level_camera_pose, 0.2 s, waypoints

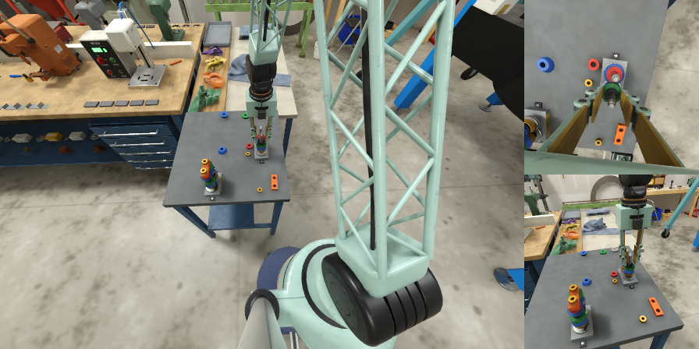R -4 654 604, 0 100 0, 100 0 5, 41. Camera 793, 0 86 51, 100 0 0
R499663401500600500600500505041

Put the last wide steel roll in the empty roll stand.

R499656401
